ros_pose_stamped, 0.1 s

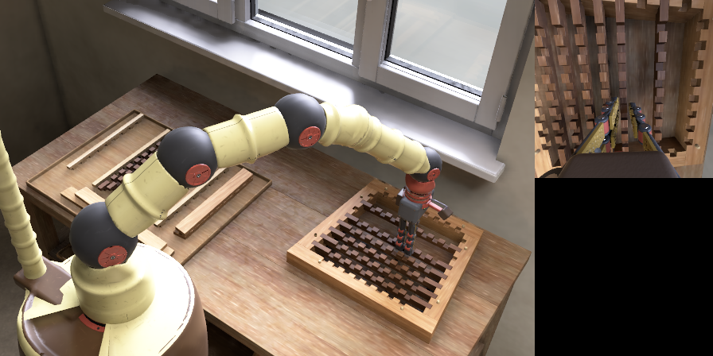R 688 -372 56, 0 0 -100, 100 -2 0, 20. Base. Camera -485 -761 1388, 59 43 -68, 58 -81 0
pose: {position: {x: 0.6879, y: -0.3722, z: 0.0557}, orientation: {x: 0.714, y: 0.700, z: 0.000, w: 0.002}}
gripper: {position: 0.0203}
base: {forward: 0.0000, left: 0.0000, turn_left: 0.000}

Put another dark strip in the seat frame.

pose: {position: {x: 0.6872, y: -0.3724, z: 0.0681}, orientation: {x: 0.713, y: 0.701, z: 0.000, w: 0.002}}
base: {forward: 0.0000, left: -0.0001, turn_left: 0.000}
